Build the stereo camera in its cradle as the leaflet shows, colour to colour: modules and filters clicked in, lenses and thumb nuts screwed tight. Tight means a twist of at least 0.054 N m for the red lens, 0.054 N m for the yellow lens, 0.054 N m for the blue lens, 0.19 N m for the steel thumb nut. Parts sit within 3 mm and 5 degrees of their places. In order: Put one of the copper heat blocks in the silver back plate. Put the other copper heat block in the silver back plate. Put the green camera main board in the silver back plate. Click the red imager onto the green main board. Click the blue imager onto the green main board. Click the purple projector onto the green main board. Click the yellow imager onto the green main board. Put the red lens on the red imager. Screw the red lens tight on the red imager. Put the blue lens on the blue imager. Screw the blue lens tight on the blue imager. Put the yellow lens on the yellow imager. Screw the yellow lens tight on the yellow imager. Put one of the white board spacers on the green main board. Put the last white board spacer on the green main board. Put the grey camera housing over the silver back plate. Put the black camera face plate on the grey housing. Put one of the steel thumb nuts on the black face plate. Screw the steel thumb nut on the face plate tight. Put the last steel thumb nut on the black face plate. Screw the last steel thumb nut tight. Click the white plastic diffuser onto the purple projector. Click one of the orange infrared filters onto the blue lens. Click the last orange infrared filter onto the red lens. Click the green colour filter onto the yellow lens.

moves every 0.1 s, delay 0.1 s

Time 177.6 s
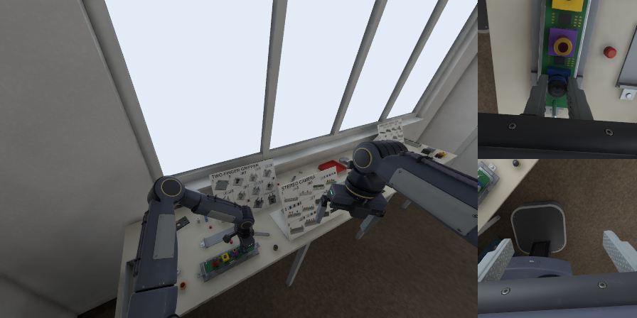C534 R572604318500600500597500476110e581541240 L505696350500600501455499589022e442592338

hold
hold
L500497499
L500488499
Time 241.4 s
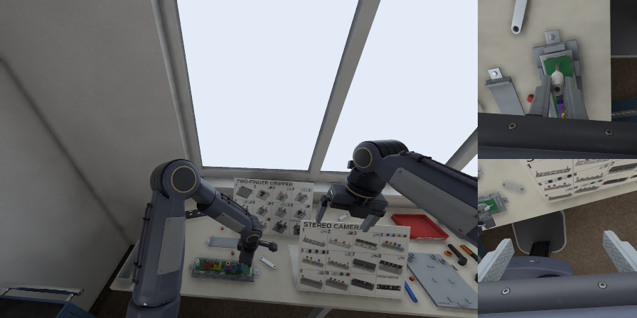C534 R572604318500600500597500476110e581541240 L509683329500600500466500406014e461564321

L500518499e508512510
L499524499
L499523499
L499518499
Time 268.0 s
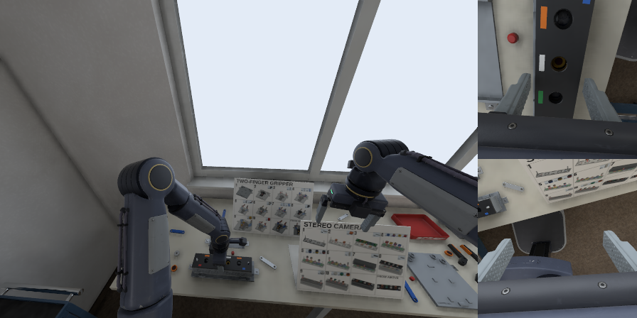C534 R572603318500600500597500476110e581541240 L481686331499600500494500400063e444559316

L467483502500479500500
L457484505500472500500
L451487510500468500500
L449489515500467500500
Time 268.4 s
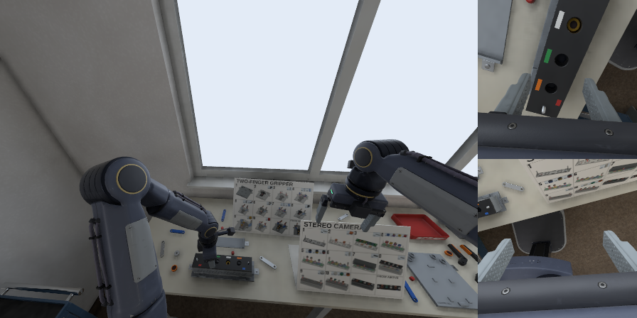C534 R572603318500600500597500476110e581541240 L466679333500600500529500404063e433553305

L451493519500468500500
L452497521500467500500
L456502521500467500500
L457507521500467501500
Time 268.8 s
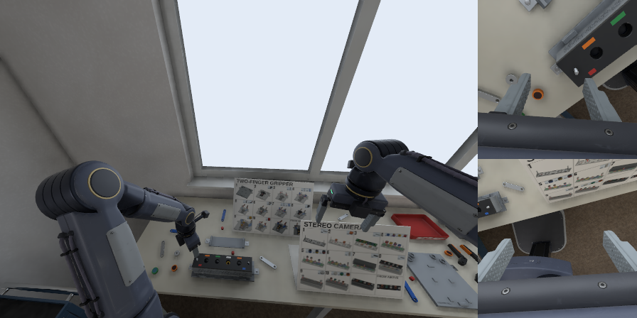C534 R572603318500600500597500476110e581541240 L445677342500600500571499430063e426554302

L462512516500468501500e489511511
L466515510500468500500
L472517504501472500500
L478517500501477501500
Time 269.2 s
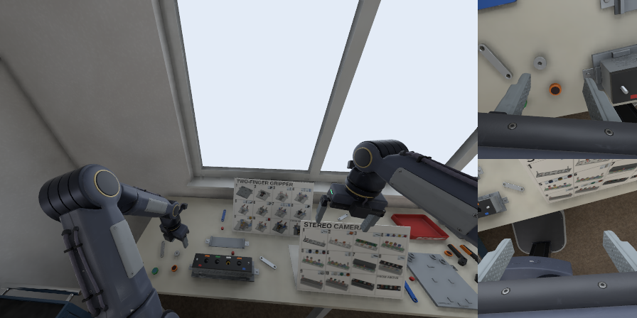C534 R572604318500600500597500476110e581541240 L429683348501600499596499472063e422559307

L486514498500485501500
L492511497500491500500
L496506497
hold
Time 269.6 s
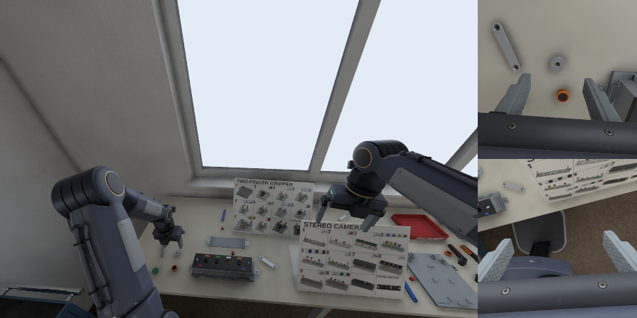C534 R572604318500600500597500476110e581541240 L423689348500600499600500492063e421562310

hold
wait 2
L501499500
L502499500
hold
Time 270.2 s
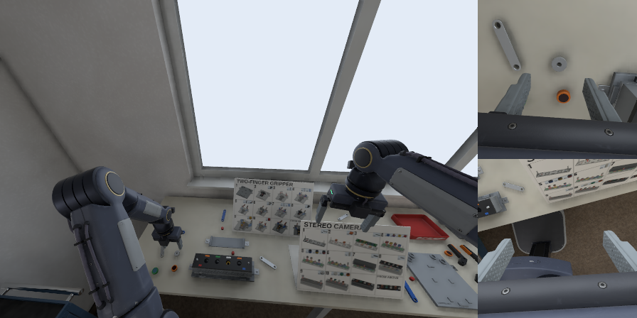C534 R572604318500600500597500476110e581541240 L423689348500600499600500492063e421562310

hold
hold
L500510498500500500471
L501522498
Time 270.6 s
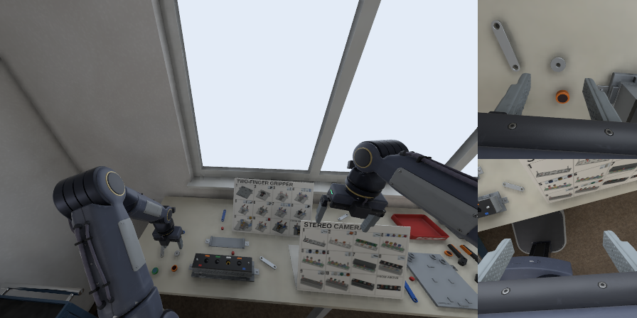C534 R572604318500600500597500476110e581541240 L423691348500600499600500492063e421563311

L501531499
L501533500
L501527499
L500518499
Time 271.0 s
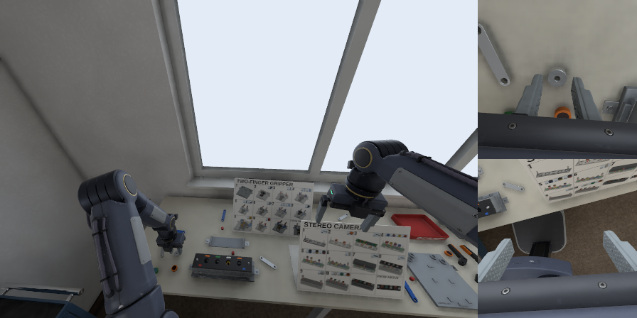C534 R572604318500600500597500476110e581541240 L424705348500600499600500492034e421573320

L500508499
hold
hold
hold
L500499499500500500465
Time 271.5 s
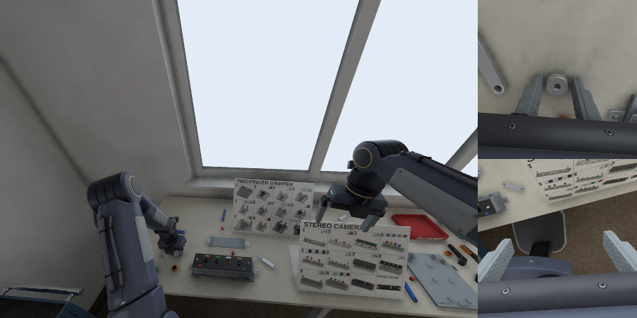C534 R572604318500600500597500476110e581541240 L424707348500600499600500492034e421575321

hold
hold
hold
hold
hold
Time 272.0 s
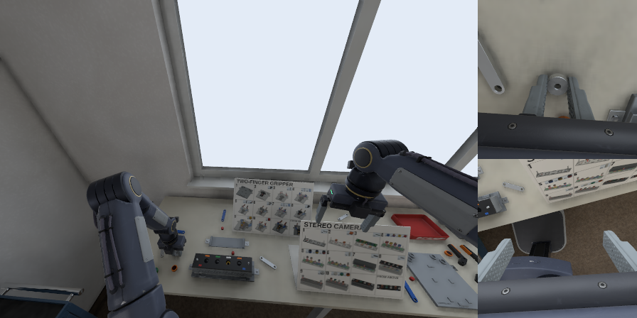C534 R572604318500600500597500476110e581541240 L424707348500600499600500492023e421575321

L500494499
L500484499
L501473499
L501465499
